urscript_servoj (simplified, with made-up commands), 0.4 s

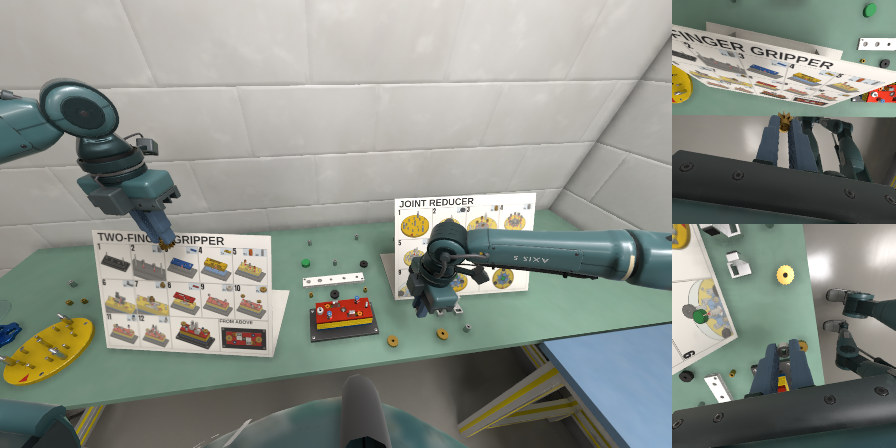R joints 89 41 -108 108 -97 72 -35, 423 -162 116, 0 1 -100, -98 -21 0, 14. L joints 120 72 -105 111 103 -100 39, 393 349 329, 0 0 -100, -1 -100 0, 12. Torso joints 455. Base. Head 5 38. Camera 115 8 596, 78 7 -62, 9 -100 0
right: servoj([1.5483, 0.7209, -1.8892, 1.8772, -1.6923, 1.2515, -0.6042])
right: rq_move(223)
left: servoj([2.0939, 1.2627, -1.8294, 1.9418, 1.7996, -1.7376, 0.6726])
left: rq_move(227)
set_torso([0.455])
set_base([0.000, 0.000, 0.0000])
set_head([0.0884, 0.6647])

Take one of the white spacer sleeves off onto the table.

right: servoj([1.4515, 0.7944, -1.9752, 1.8395, -1.7977, 1.1250, -0.6688])
right: rq_move(255)
left: rq_move(255)
